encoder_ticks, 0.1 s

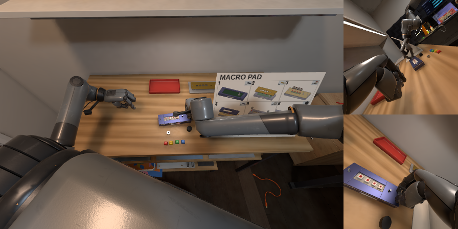R joints 82 34 -106 110 30 -58 99, 495 86 42, 0 -1 -100, 93 37 0, 6, tips 17 36 123, 25 60 124, 6 58 124, -13 42 57. L joints -13 31 29 106 102 -87 -71, 420 359 66, 25 -47 -85, -40 75 -53, 0, tips 23 -44 81, 23 -47 124, 6 -44 75, -13 -41 67. Torso joints 634. Head 22 56. Camera 116 27 596, 52 21 -83, 37 -93 0
2976,2430,846,3302,2387,1391,3178,6,17,36,123,25,60,124,6,58,124,-13,42,57,1895,2399,2374,3259,3212,1055,1235,0,23,-44,81,23,-47,124,6,-44,75,-13,-41,67,634,2297,2685

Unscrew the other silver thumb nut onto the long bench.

2981,2465,832,3304,2374,1503,3078,0,17,46,120,25,54,122,6,54,122,-13,41,57,1894,2399,2373,3260,3212,1055,1236,0,23,-44,81,24,-46,123,6,-44,75,-13,-41,67,634,2297,2685
